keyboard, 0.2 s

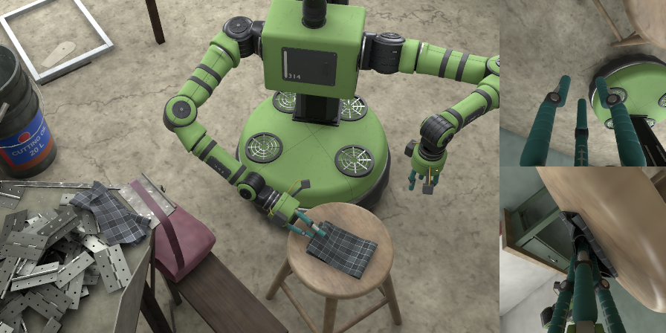R 96 1395 769, 79 34 -50, -29 94 19, 15. L 379 1335 883, 0 100 0, -96 0 -29, 41. Camera 1872, -6 81 58, 100 7 0

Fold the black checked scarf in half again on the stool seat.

R> d1 r2 w1 k1 z19
